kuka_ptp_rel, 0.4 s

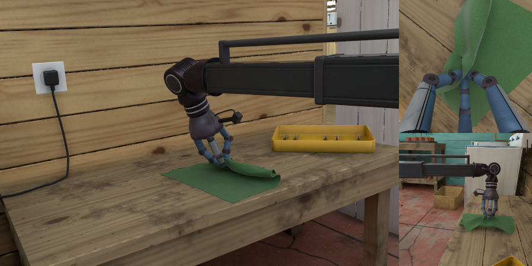R joints -58 238 238 -22 -94 -81, 604 710 464, 27 -26 -93, -69 62 -38, 2, tips 0 -16 145, 5 1 146, -5 1 146. Torso joints 212. Camera -368 528 762, 95 23 -22, 22 -97 -6

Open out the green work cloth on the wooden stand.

PTP_REL {A1 3.25, A2 -4.1, A3 -4.1, A4 14.10, A5 2.91, A6 -2.69}
GRIP(3.2)
